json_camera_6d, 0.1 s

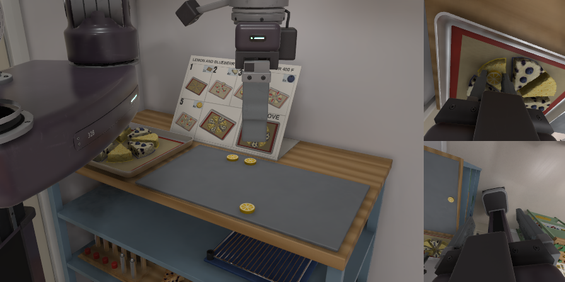R 56 -31 491, 1 93 37, -11 37 -92, 94. L -323 -57 1312, 1 93 37, 90 15 -41, 35. Base. Camera 480, -1 -93 -37
{"right": {"position": [0.056, -0.031, 0.491], "rotation": [0.994, 0.033, -0.101, -0.106, 0.370, -0.923], "gripper": 0.094}, "left": {"position": [-0.323, -0.057, 1.312], "rotation": [0.438, -0.332, 0.836, 0.899, 0.154, -0.410], "gripper": 0.035}, "base": [0.000, 0.000, 0.000]}

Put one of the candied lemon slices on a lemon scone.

{"right": {"position": [0.056, -0.031, 0.491], "rotation": [0.994, 0.033, -0.101, -0.106, 0.371, -0.923], "gripper": 0.094}, "left": {"position": [-0.323, -0.054, 1.314], "rotation": [0.438, -0.337, 0.833, 0.899, 0.148, -0.412], "gripper": 0.050}, "base": [0.000, 0.000, -0.001]}
